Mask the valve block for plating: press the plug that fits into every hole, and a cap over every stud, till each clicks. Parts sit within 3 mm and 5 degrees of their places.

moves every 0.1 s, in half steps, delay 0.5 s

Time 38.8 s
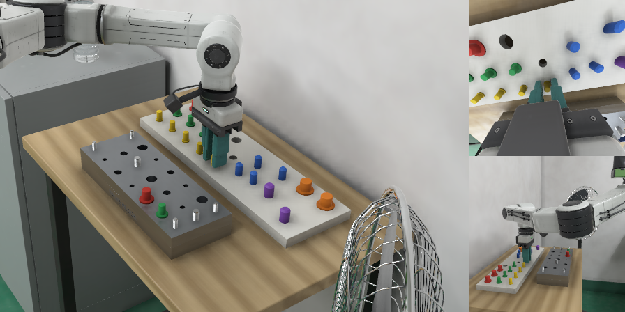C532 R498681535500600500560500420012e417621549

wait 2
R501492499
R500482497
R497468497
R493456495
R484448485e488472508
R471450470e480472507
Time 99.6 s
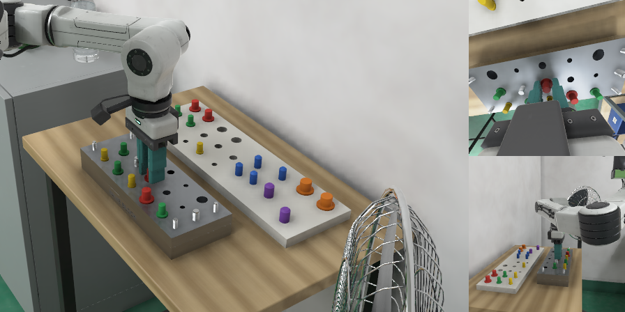C532 R471675511500600500560500420029e398622548

R500482503
R501470507
R502462514
R506462534
R512470559
R518484583e486476502
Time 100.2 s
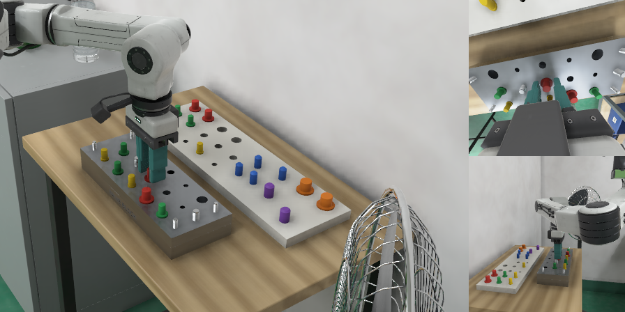C532 R471673511500600500560500420029e398621549

R521496599e489480502
R522500606e496486501
R525500603e504490502
R526498602e513490502
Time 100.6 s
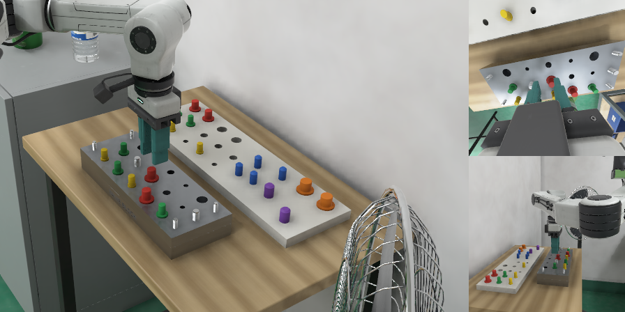C532 R473666519500600500560500420029e397616550

R526500602e520490504
R524504602e522492504
R520510598e525496504
R518524583
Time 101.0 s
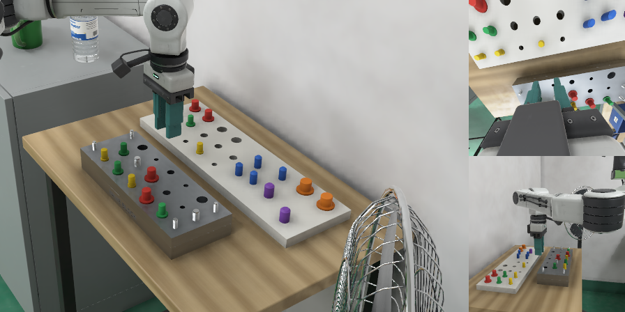C532 R477665540500600499560499420029e396613550

R517538565
R513548542
R507550523
R504546510
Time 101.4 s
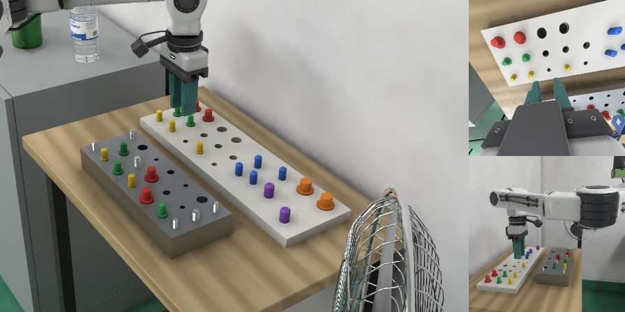C532 R482666561500600499560499420029e401611551

R501534504
R500524500
R499514499
R500506500
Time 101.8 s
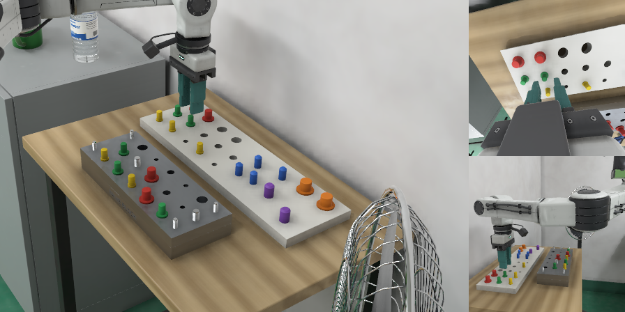C532 R485675571500600499560499420029e405616550

R500502500
hold
hold
hold
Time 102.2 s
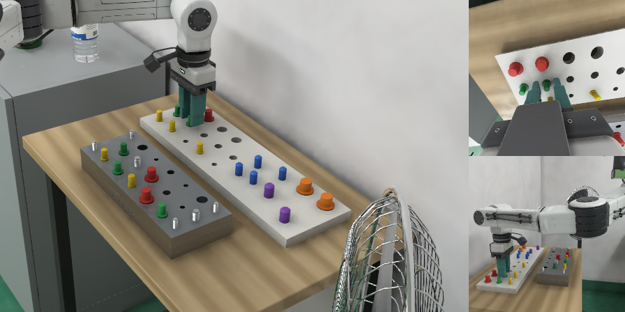C532 R485681572500600500560500420029e406619550

R497500500500500500471
hold
hold
hold
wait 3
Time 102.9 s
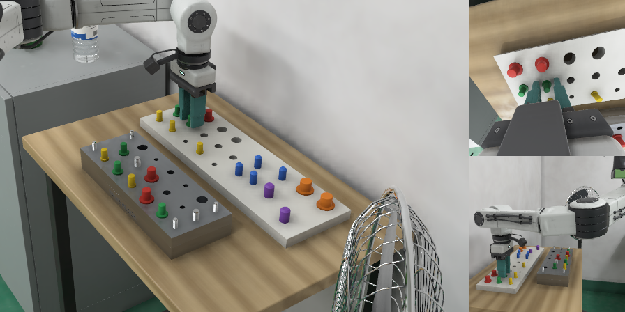C532 R485681572500600500560500420029e405619550

hold
hold
hold
R500492500
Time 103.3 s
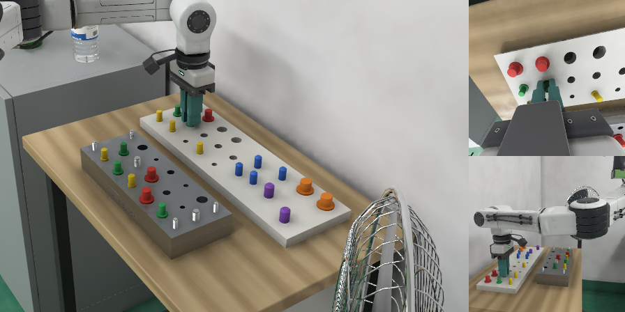C532 R485681572500600500560500420011e405619550

R500482500e500484503
R499466499e498476504
R498454494e496474504
R499448477e490476504
R498450456e487478503
R497464428e484488500
R494482406e485500498
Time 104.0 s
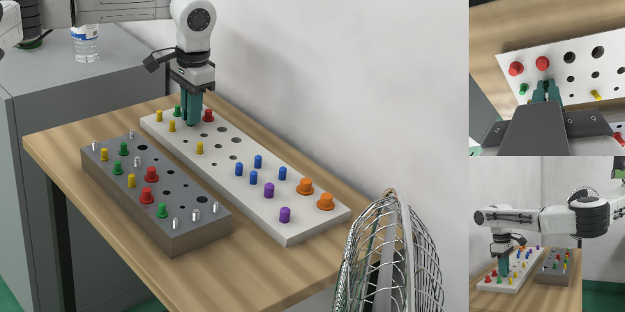C532 R485679572500600500560500420011e405616550

R492494395e487506498
R488500390e490510498
R490500389e499512499
R492500389e510512499
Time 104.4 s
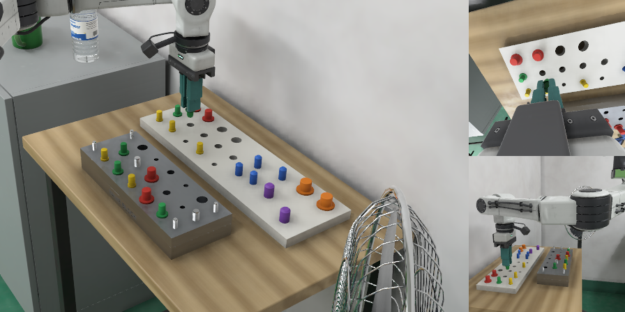C532 R484669565500600500560500420011e403612551

R494502391e518512500
R492500392
R490500399
R491502409
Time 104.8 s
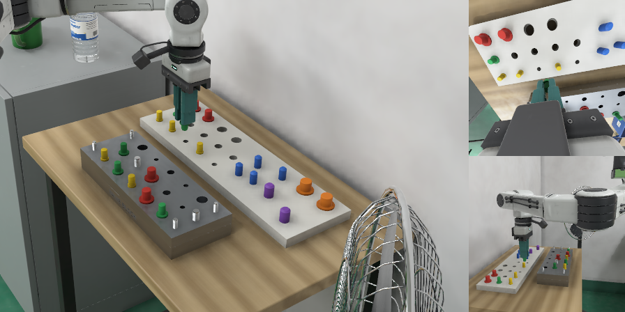C532 R482667543500600501560500420011e401614550

R493502423
R497504436
R497506449
R498508462e523504499
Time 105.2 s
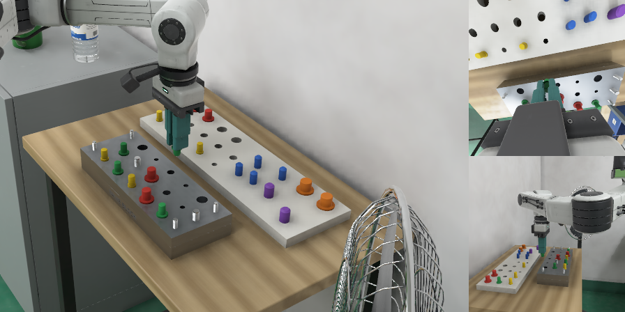C532 R481667520500600500560500420011e405616550

R499508477
R498508491
R499506499
hold
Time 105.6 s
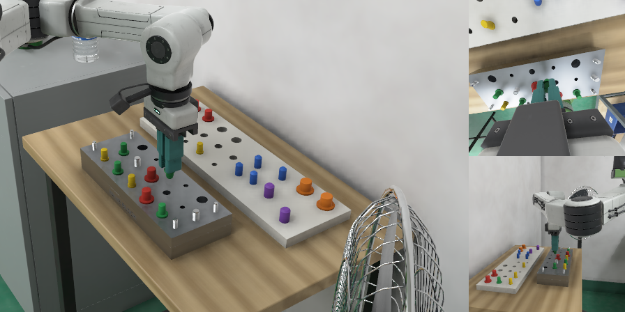C532 R479668505500600500560500420011e412619550

hold
hold
R499502501
R498504504
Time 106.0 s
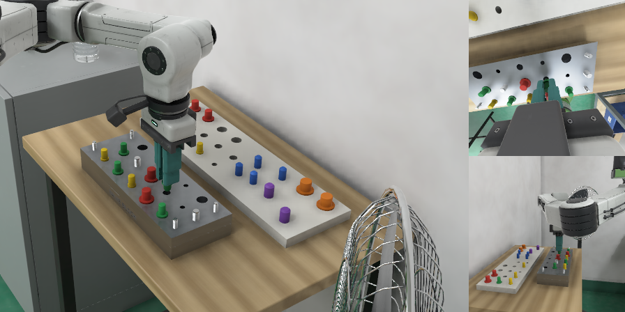C532 R479670501500600500560500420011e413620550

R498504504
hold
hold
hold
hold
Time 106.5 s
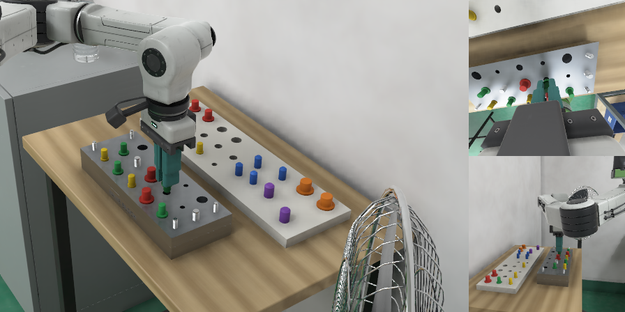C532 R479671501500600500560500420011e413620550

R499498499
hold
hold
hold
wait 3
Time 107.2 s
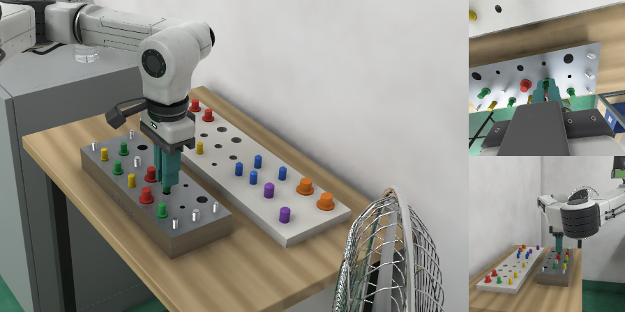C532 R479671502500600500560500420011e413620550

hold
R499502499
R499504499
R500506500
R500510500
R499512499
R499512499
R500512500
R500512500
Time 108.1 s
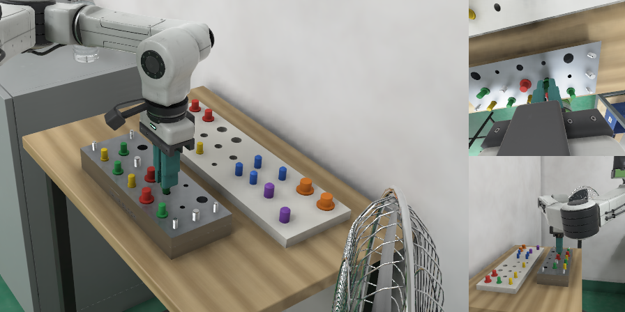C532 R479672501500600500560500420011e412621550

R500510500
R500508500
R499510501
R499512501
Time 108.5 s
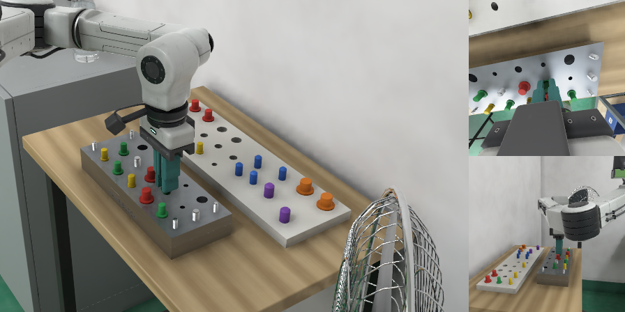C532 R479674501500600500560500420011e412622549

hold
hold
hold
hold
R500508500
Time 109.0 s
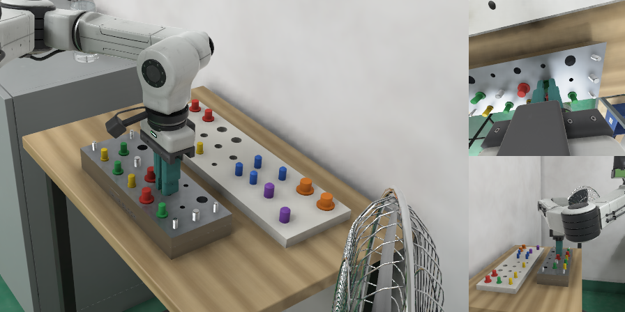C532 R479675501500600500560499420011e412623549

R500504500
R499502501
R499500501
R499498501
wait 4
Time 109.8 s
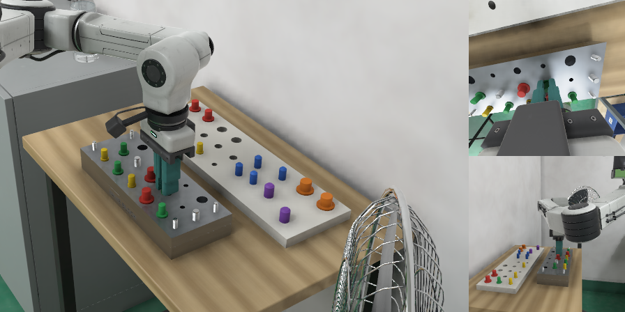C532 R479675501501600500560499420011e412623549

hold
hold
hold
R497498500
R497496500
hold
hold
hold
R497496500500500500518
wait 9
R499494501
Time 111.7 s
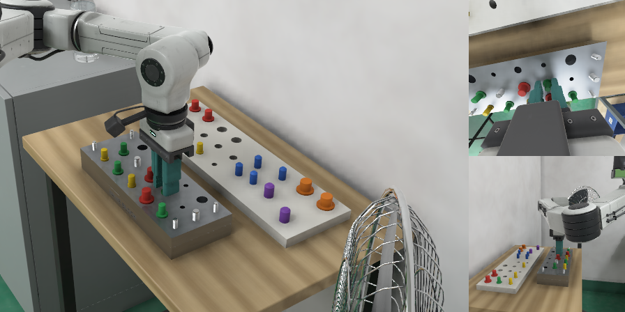C532 R478675501500600500560499420029e412623549

R500484503
R499474508
R503468516
R511470536
R518478553e490474506
R524488569e487478503
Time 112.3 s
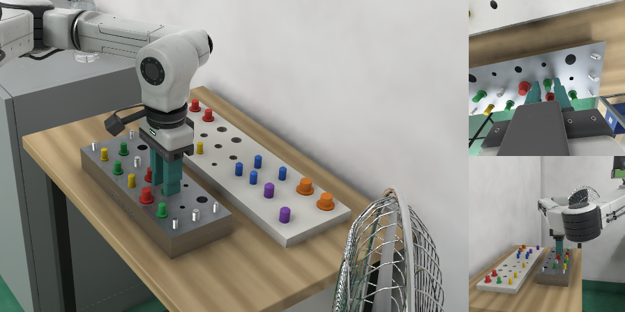C532 R478673502501600500560499420029e411622549

R528496580e489484502
R528500585
R525504588
R525500588
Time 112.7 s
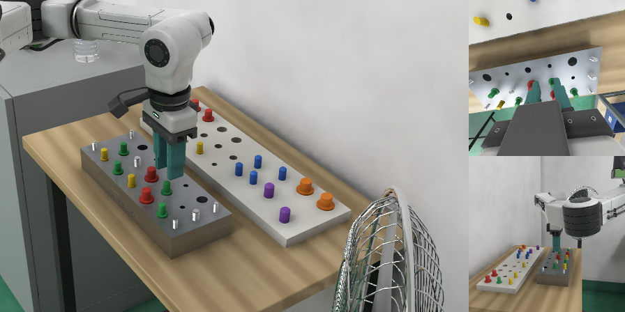C532 R480668509500600500560499420029e410618550

R523502586
R521514575
R516530558
R511544536e506512498
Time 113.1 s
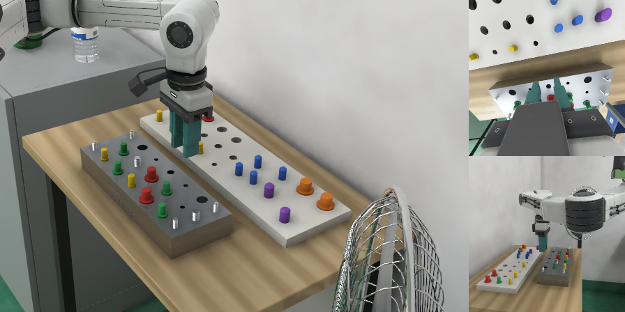C532 R486667526500600499560499420029e408615551

R504546520
R499542508
R498536504
R499522501
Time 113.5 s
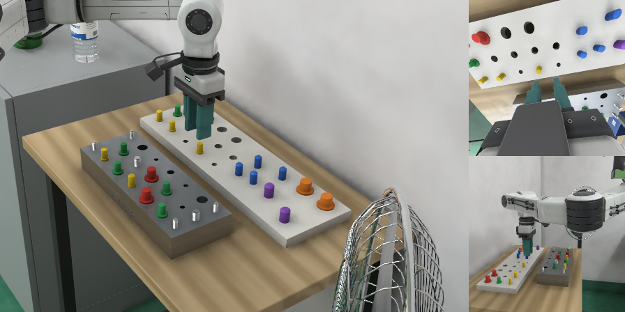C532 R491670542500600499560499420029e409616551

R500512500
R500504500
hold
hold
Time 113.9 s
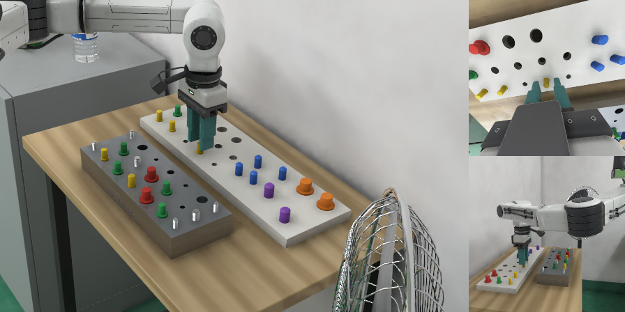C532 R491679545500600499560499420029e409620550

hold
hold
R500500500500500500471
hold
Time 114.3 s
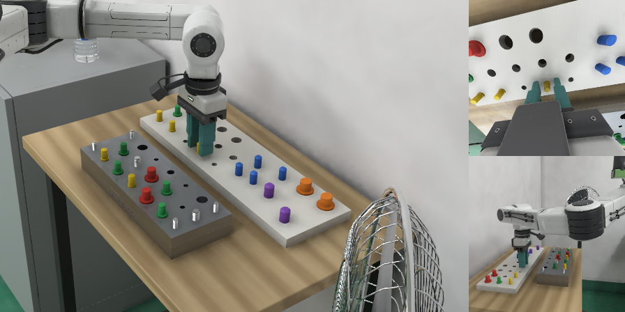C532 R491681545500600500560499420029e409621549

hold
hold
R499498499
hold
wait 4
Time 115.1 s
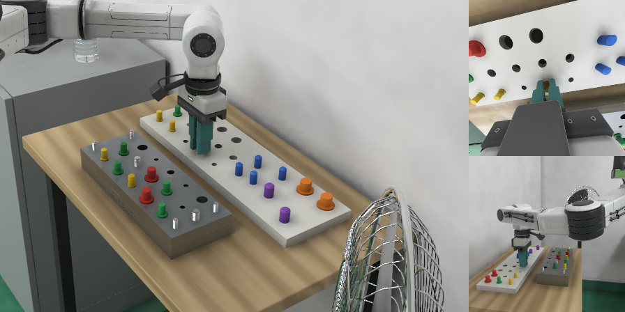C532 R491681545500600500560499420011e409621549

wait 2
R500492500
R500482500
R500470500
R499462496
R497452481
R495446461e502470506
R494458433e507476505
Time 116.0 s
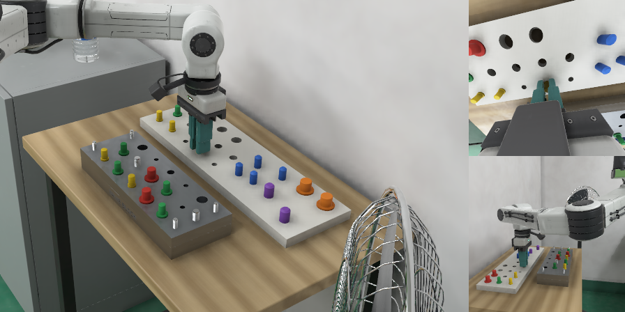C532 R491680545500600500560499420011e409620550

R495476410
R493492399
R489498400
R490502402
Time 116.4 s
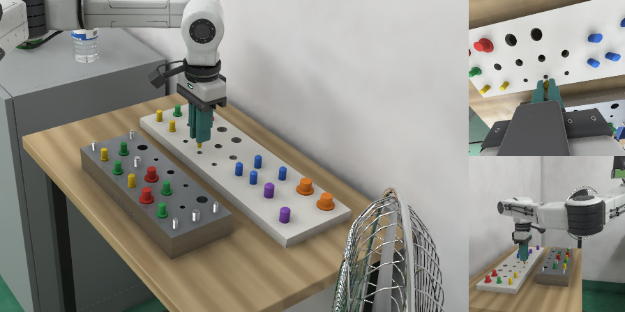C532 R490671542501600500560499420011e408615551

R494504403e540508497
R494504412
R492500424
R494502433
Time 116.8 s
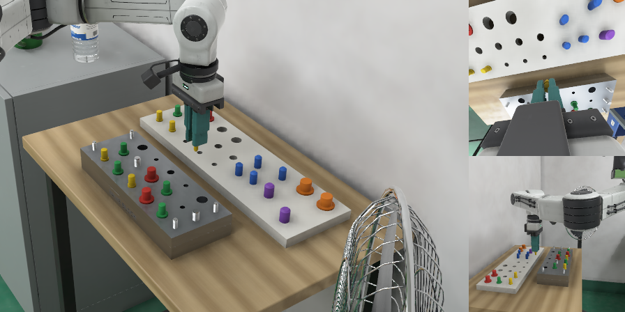C532 R489667524501600500560500420011e412616551

R496502442
R497504452
R497506463
R497510479
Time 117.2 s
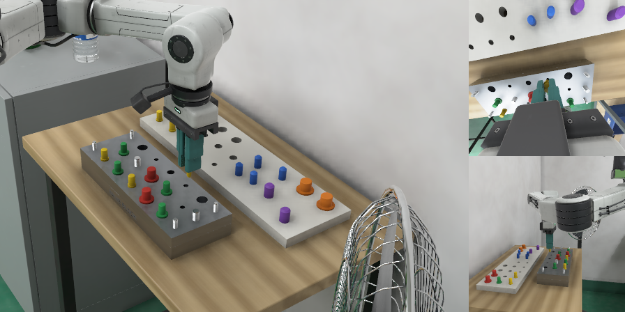C532 R487668505501600500560500420011e420618550

R499508490
R500504497
hold
hold
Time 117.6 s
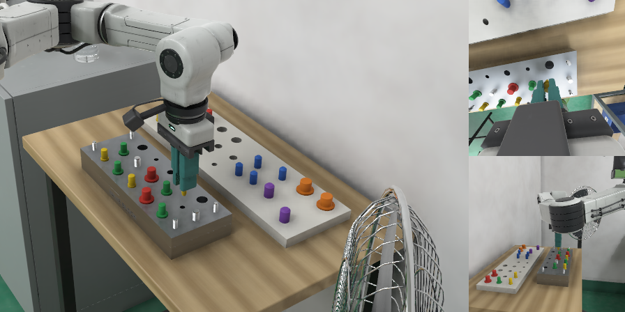C532 R486668493500600500560500420011e427620548

R501506501
R501512501
R499512501
R499510501
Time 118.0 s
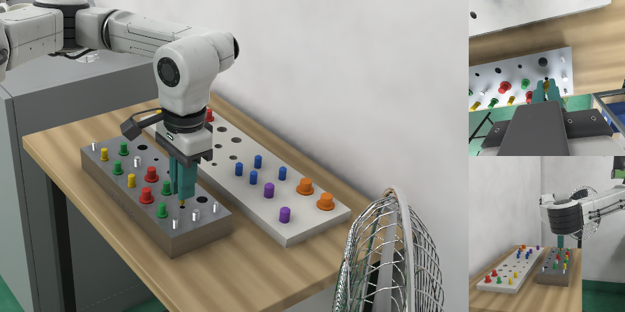C532 R486670491500600500560499420011e428621548

R500510500
R500510500
R500510500
R500512500
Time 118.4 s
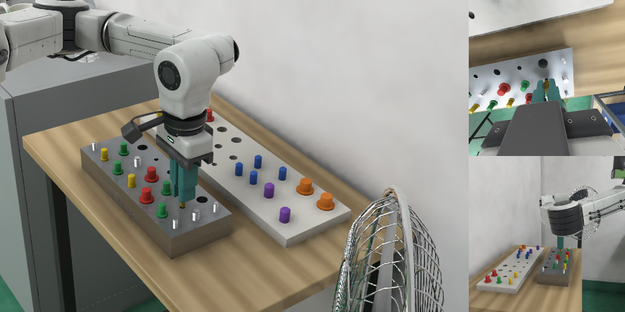C532 R486672491500600500560499420011e427622548

R499510499
R499508499
R499510499
R499514499e500500500
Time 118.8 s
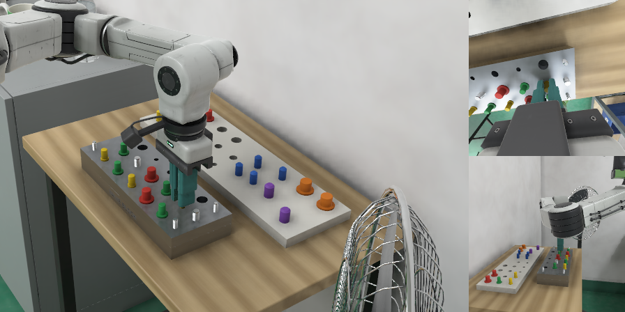C532 R486674492500600500560499420011e427623548

hold
hold
hold
hold
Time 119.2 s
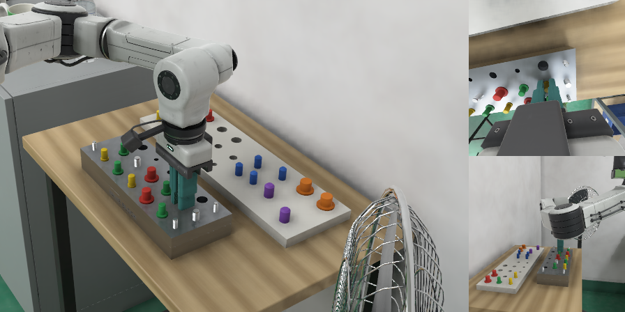C532 R486675491501600500560499420011e427624547

hold
R499510499
R499506499
R499504499
R499502499
hold
R501500499
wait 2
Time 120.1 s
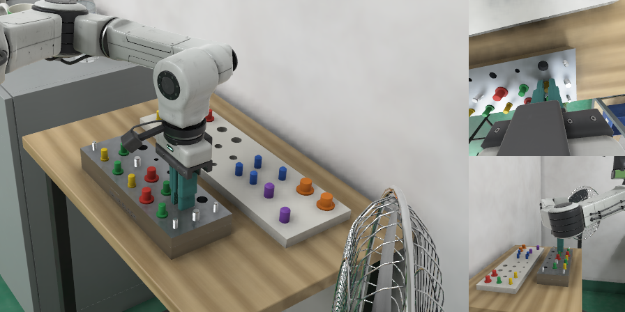C532 R486675491500600500560500420011e427623548

hold
hold
R501500499500500500500
hold
hold
R500498497
hold
hold
hold
hold
R500498497500500500518
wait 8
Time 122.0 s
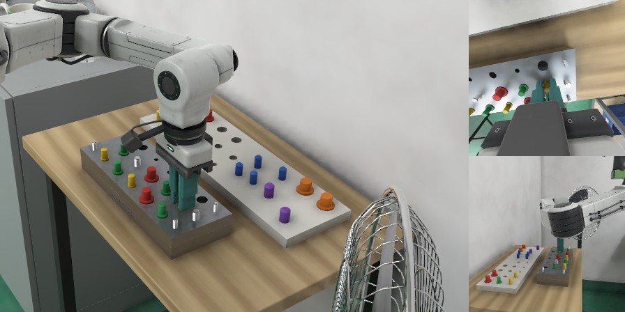C532 R486675491500600500560500420023e427623548

hold
R500492500
R500484503
R499472511
R501466526
R504470547
R509480567
R509490586
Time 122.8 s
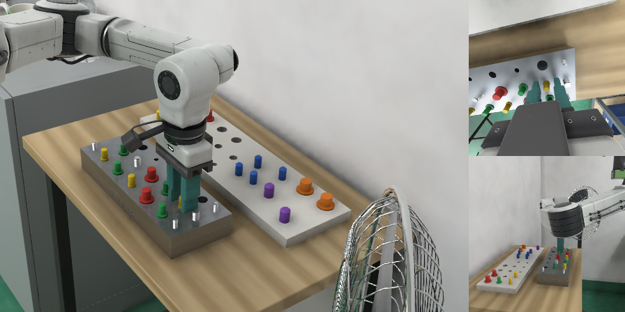C532 R486674491500600500560500420029e427622548

R508496597e450484507
R508498605e454482506
R508496605e461484505
R508496605e470488502
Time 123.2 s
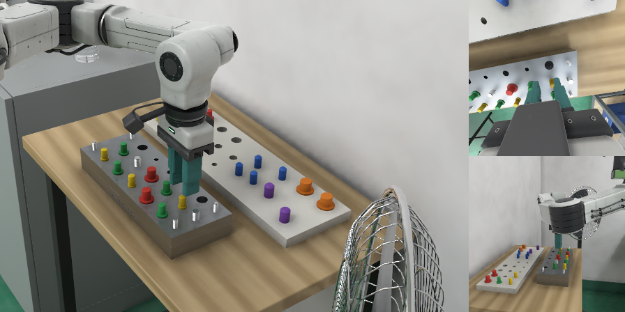C532 R487668498500600500560500420029e422618549

R508496605e477488501
R509500604e486490502
R508500602e493490501
R505500602e499490501
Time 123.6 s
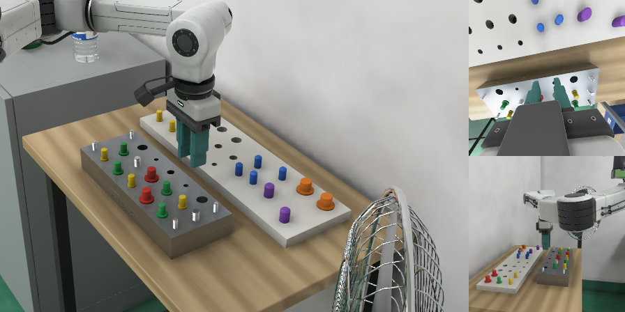C532 R489667519500600500560500420029e413615551

R504500601e501490501
R504502601e510492502
R504502598e514492501
R506514588e521500500
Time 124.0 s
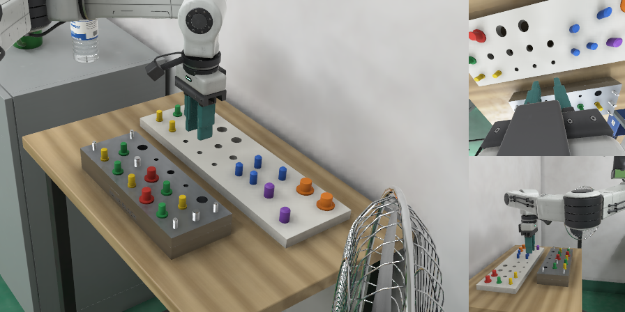C532 R491667541500600499560499420029e409613551

R508528576e526508499
R508542551e521518497
R505550530e514522495
R505548512
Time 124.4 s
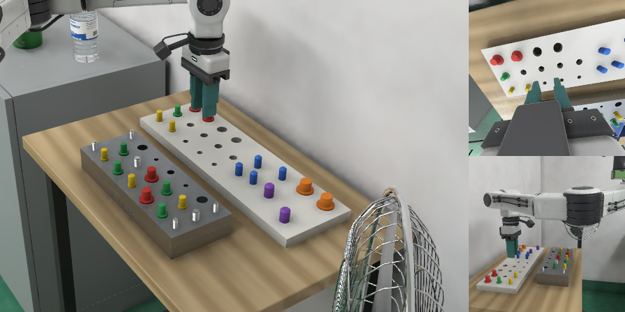C532 R492667563500600499560499420029e411611551

R503542503
R500528500
R500516500
hold
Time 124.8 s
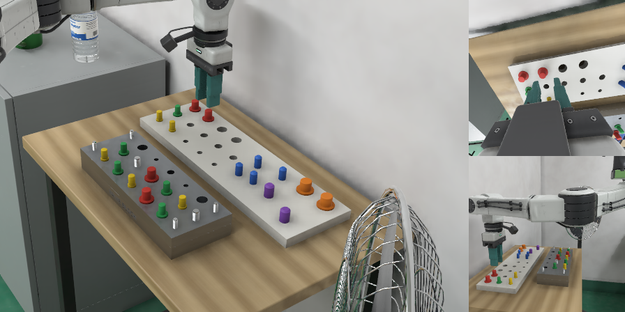C532 R493673577500600499560499420029e415614551

hold
hold
hold
R500498500
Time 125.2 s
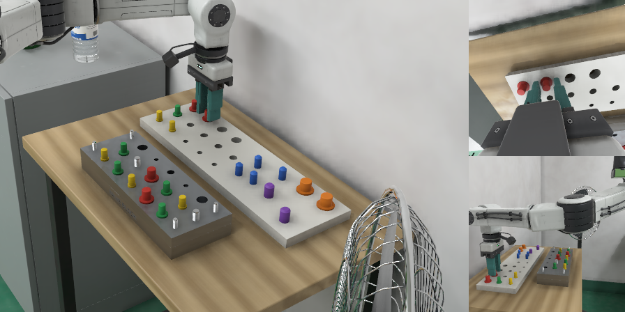C532 R493681578500600500560500420029e416618550

R500496503500500500471
hold
hold
hold
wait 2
